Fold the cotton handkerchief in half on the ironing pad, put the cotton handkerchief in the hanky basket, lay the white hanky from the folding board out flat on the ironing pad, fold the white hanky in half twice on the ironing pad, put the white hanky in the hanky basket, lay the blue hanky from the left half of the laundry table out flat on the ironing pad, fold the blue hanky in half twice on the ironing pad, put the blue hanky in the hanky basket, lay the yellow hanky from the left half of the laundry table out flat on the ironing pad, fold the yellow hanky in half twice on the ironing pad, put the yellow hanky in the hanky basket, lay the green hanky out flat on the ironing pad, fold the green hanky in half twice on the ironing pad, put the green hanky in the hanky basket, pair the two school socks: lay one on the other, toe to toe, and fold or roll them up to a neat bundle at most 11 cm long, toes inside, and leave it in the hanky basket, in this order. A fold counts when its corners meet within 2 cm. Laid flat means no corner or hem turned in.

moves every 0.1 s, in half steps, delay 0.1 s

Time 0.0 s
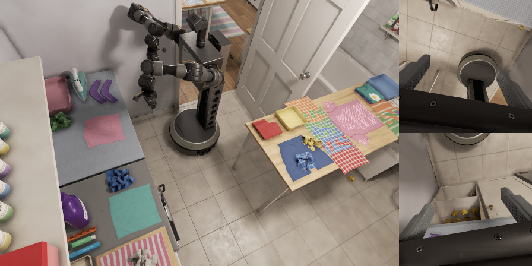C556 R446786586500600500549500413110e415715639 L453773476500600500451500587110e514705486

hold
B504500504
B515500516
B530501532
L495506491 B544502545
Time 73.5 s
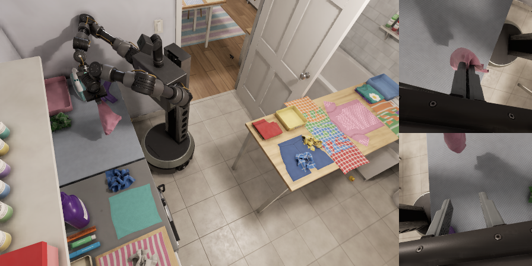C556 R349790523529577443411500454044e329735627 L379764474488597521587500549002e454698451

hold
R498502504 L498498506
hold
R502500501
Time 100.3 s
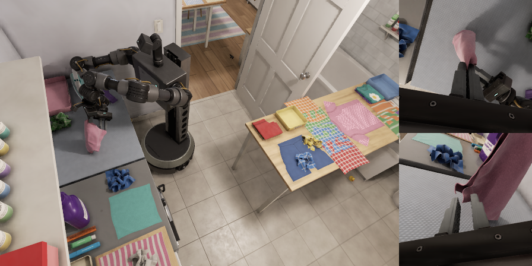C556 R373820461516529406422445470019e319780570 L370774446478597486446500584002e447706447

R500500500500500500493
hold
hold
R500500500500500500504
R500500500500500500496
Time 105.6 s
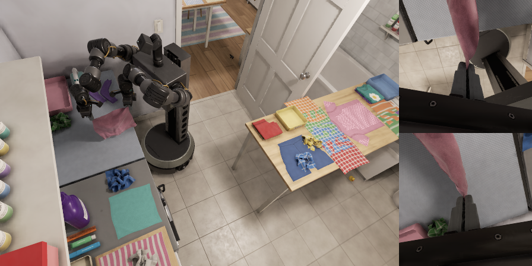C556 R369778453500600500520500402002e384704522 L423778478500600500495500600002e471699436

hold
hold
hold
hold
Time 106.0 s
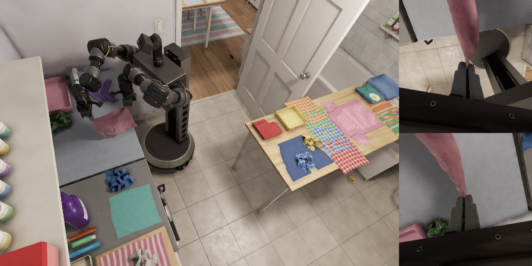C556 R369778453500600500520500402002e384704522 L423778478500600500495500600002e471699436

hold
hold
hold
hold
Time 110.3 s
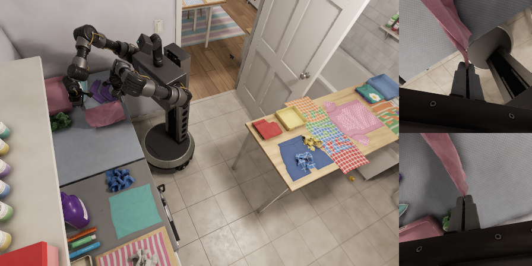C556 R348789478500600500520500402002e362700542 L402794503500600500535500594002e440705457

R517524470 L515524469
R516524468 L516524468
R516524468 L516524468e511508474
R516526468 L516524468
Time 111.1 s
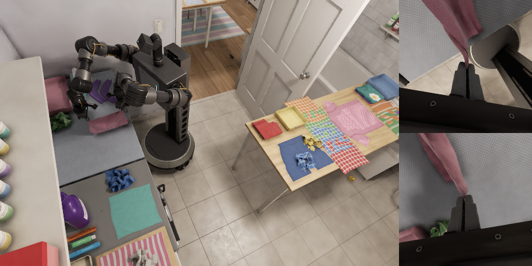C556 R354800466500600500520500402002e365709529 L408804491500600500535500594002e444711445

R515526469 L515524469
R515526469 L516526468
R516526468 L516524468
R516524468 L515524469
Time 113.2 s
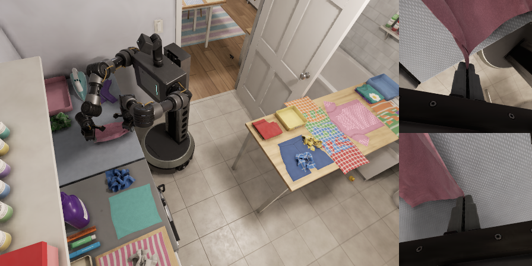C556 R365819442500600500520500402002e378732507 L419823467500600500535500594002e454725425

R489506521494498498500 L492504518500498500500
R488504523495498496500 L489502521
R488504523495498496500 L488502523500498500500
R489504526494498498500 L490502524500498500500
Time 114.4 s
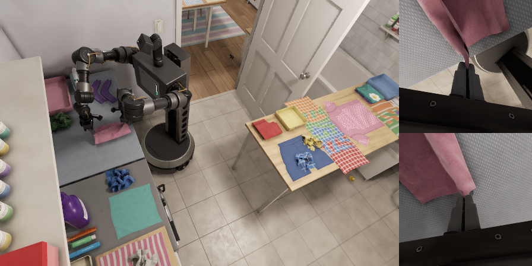C556 R357823458506599485524484404002e355724525 L412826482500600499529500596002e440727435

R483520534493496497500 L484516532500496500500e469510526
R483522534493496495500e451518540 L484520532e471510527
R484528532493498495500e445530542 L487524531502496501500
R484530532491498496500 L485526531
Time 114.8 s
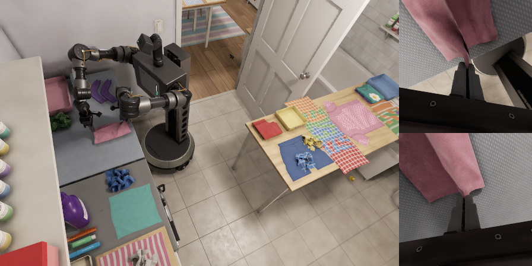C556 R354828465509598480526478406002e346726533 L409830489500600499527501596002e434730441

R485532531490496498500 L486528529500496500500
R488534529493498497500 L488530528
R488536529494498498500 L489530526500498500500
R486536527493498497500 L488530523500498500500
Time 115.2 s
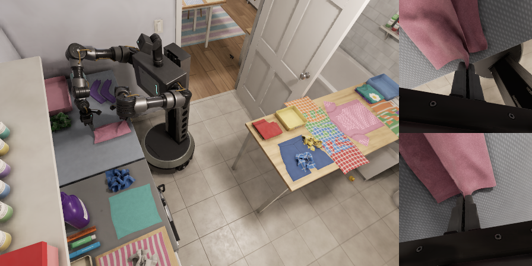C556 R351835472512596474527472408002e337731541 L406836495500600499524500597002e428734446

R487534525493498497500 L488530523500496500500
R488532523494498498500 L491528522
R491528520496498498500e474532526 L492526518
R494524515496498498500e474536526 L494522515499498502500
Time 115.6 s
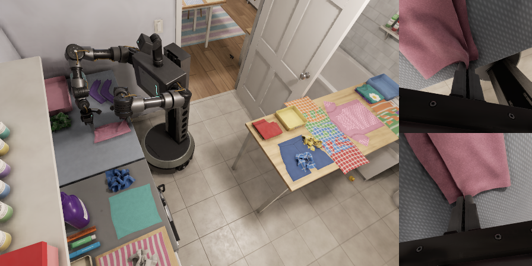C556 R348842477514594470528467410002e330738548 L404843500500600499522500597002e422741451

R496514509 L496514509
R498506504498500499500
hold
hold
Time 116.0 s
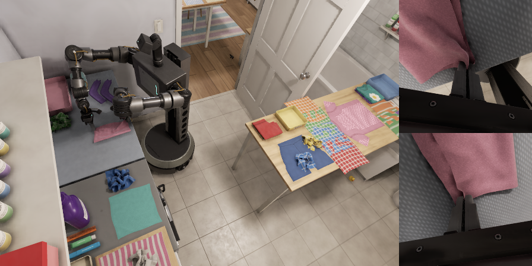C556 R348844479515594469528466410002e328741550 L403844501500600499521501598002e421743453

hold
hold
R499498502500500500514 L500498500500500500515
R499496502500500500512 L500498500500500500512
R498496504500500500526 L500496500500500500526
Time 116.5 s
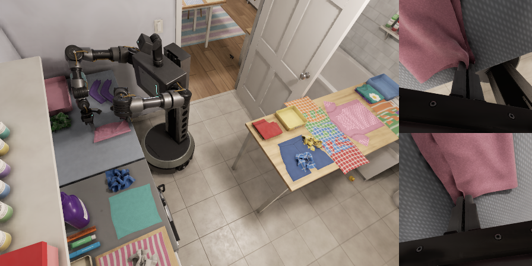C556 R348844479515594469528466410002e328741550 L403844501500600499521501598002e421743452

R498494506 L499494502
R496490509 L499492502
R493486510 L500488504
R493482510502500501500 L502482505
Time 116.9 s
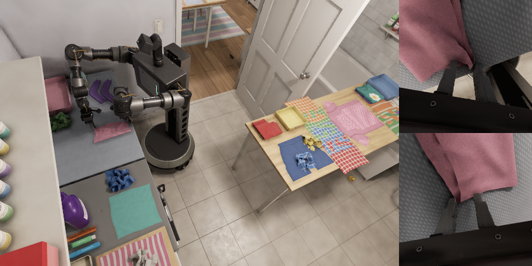C556 R347843480515594469528466410028e328740551 L403843501500600499521501598028e421742453

R496478509507504503500 L503476503
R497474507513510505500 L500472500
R499468508523516507500 L501466498
R501460509528520510500 L502460496
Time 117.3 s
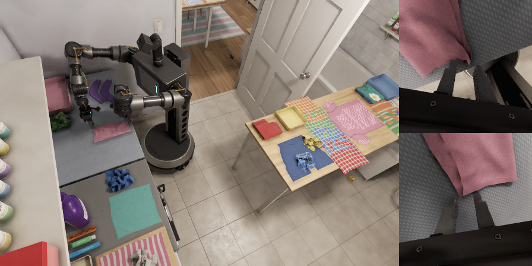C556 R346839482512595473525470408028e329736551 L403839502500600499521501598028e422739453

R500454511530522511500 L502456494e519458497
R498454514528522510500e540466462 L503456488501502498500
R500456526523528507500e522478483 L509458473501510498500
R500462535517534505500e507482503 L514462456500516500500
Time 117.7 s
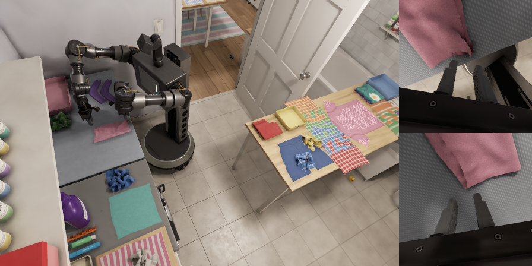C556 R346830484503600491512491401028e337727544 L404830501500600499522501598028e425731452

R500466541510536502500 L519468441500522500500
R503468545506538500500 L522472431500524500500
R504470547503538499500 L526474428500526500500
R501472548502538501500 L524474428500526500500
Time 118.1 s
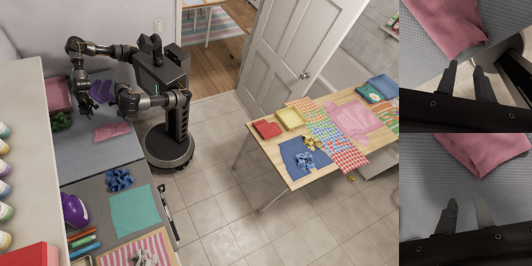C556 R346822493500600500483500401028e337722550 L408822487500600500538500593028e438724439

R501474548500538500500 L525476426500526500500
R501472548500538500500 L525476426498526499500
R503472549500538500500 L526476424498526499500
R503472549503538499500 L527476425498528499500e568482463
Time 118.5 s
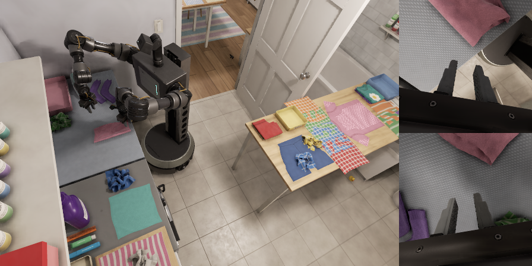C556 R347817502500600499461499408028e334720557 L412818474499600500553501585028e448722431

R504472547501538498500 L527476427500526500500e569484466
R502472546500538500500 L525474426500526500500e566486472
R501474544500536500500 L522476431501524498500e560490476
R501478539500532500500 L520480441498522499500
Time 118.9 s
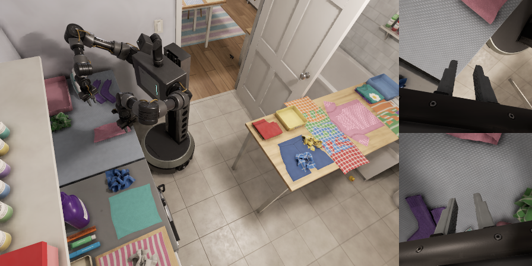C556 R347811512500600499437499422028e332717568 L417813459499600500568500573028e463719424

R500484530503524499500 L517486455498516499500
R502490520503516499500 L511490468500510500500
R502494510 L505494483500506500500
R501498503500502500500
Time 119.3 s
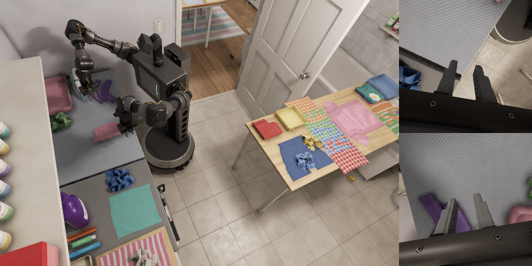C556 R348807518500600500424500435028e332715574 L421809449500600500576500564028e471718420

hold
hold
hold
R513508486500504500509
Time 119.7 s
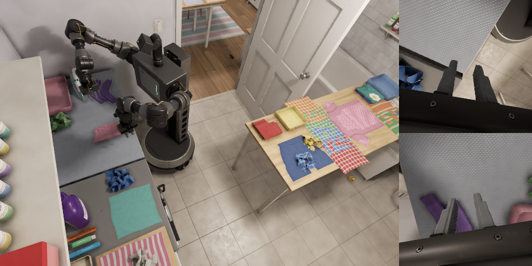C556 R348807519500600500423500436028e332715575 L421809448500600500577500564028e472718420

R527518468500508500524
R539530449500510500500e514508432
R547536440500512500538
R554540434500514500500
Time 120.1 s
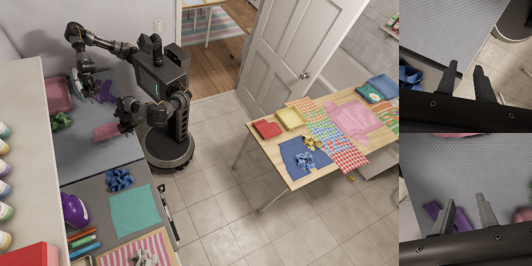C556 R352810513500600500420500440042e333716567 L421809448500600500577500564028e472718420

R556540435500514500525
R554540434498514499500
R553540436498514499517
R554540434500514500500
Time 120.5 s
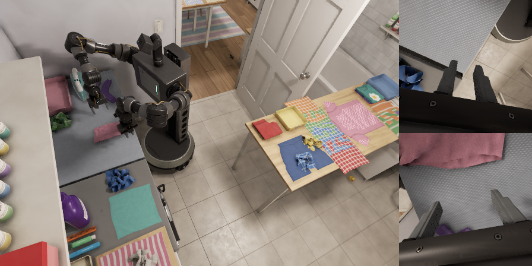C556 R363819499500600500415500448081e338721549 L421809448500600500577500564028e472718420

R554542434499514502513e542530420
R551546437499514502500e542534426
R545552445498512499500e535540437
R530560460498506499500e521548450
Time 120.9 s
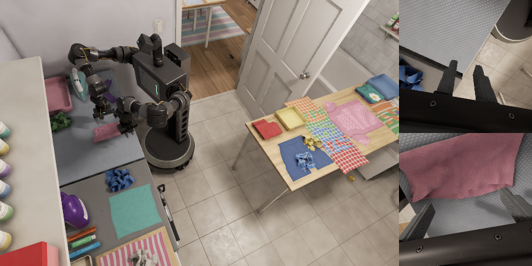C556 R374828486500600501410500457108e345728532 L421809448500600500577500564028e472718420

R516564478e511550463
R507556490
R502540494
R501528498
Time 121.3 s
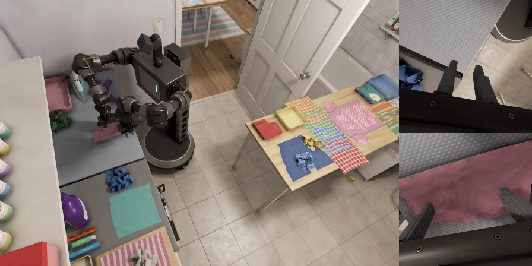C556 R378841480500600500409500459108e349739523 L421809448500600500577500564028e472718420

R502524501
R502520501
R500516500
R500508500
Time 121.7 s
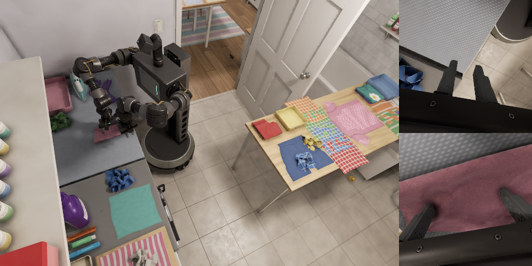C556 R378845480500600500409500459108e349742522 L421809448500600500577500564028e472718420

R502502501 L500500500
R507500499500496500500
R512500498500494500500
R519500497500490500500
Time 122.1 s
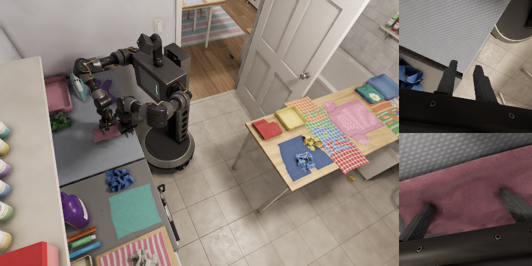C556 R379846479500600500409500458108e349743522 L421809448500600500577500564028e472718420

R525500497500486500500
R531500498500482500500
R534500497500482500500
R534500497500480500500
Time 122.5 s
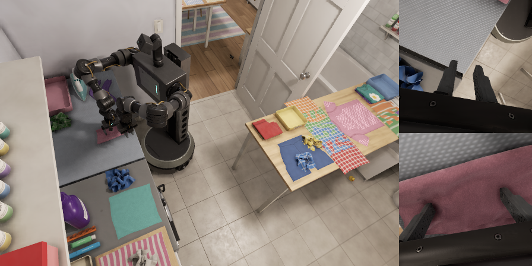C556 R384846479500600500413500450108e352743519 L421809448500600500577500564028e472718420

R534500497500480500500
R531500498500482500500
R527500498500486500500
R520500498500488500500
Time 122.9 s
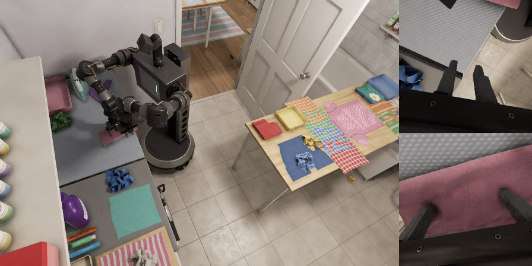C556 R391846478500600500422500438108e357742515 L421809448500600500577500564028e472718420

R516500498500492500500
R510500498500494500500
R504498500
R500484500
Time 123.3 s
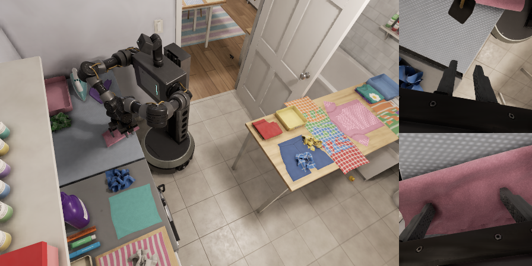C556 R394846478500600500425500433108e358742514 L421809448500600500577500564028e472718420

R497466503500500500493
R488452512497498501500
R478448526494496504500e484448532
R466448534492494508493
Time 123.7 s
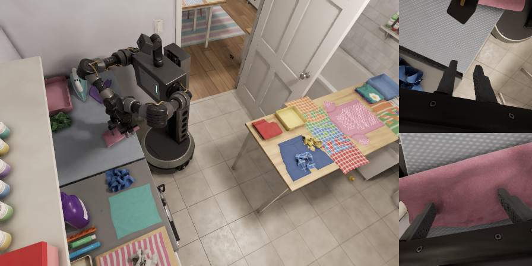C556 R392839479499600499426498433101e356735518 L421809448500600500577500564028e472718420

R460450539492492508500
R458454543492492508493
R458454543492492508500
R458456543492492508493
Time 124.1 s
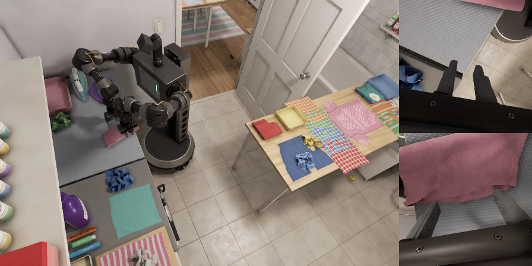C556 R386830486494600493430491430087e352727526 L421809448500600500577500564028e472718420

R459456541492492508500
R462460538492494508493
R466464534492494508500
R476472527495496507493
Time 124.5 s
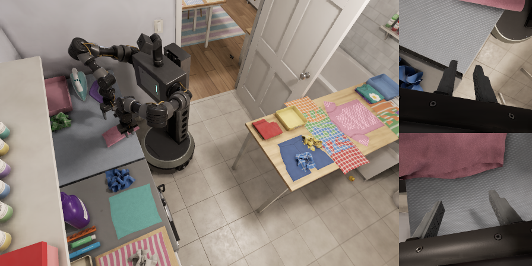C556 R376820496489598486435482427073e346717541 L421809448500600500577500564028e472718420

R484482517498496504500
R491490507499498502493
hold
R500500500500500500493
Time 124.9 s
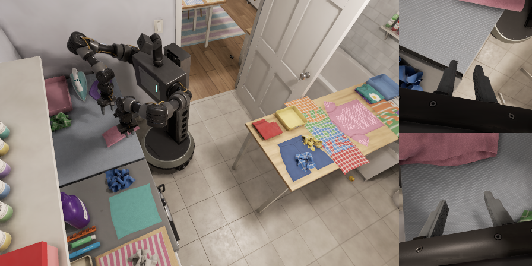C556 R373817499487598484437479425059e344715544 L421809448500600500577500564028e472718420

hold
hold
B497500500
B489500500
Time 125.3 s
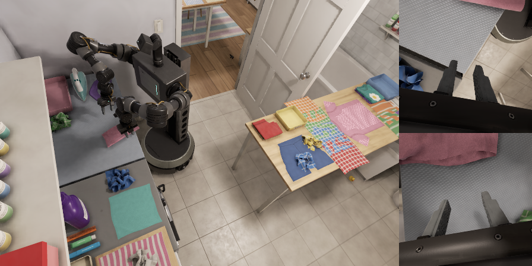C556 R373817499487598484437479425052e345715545 L421809448500600500577500564028e472718420

B477500500
R504496506500500500503 B464500500
B454500501
R505496504 B445500501
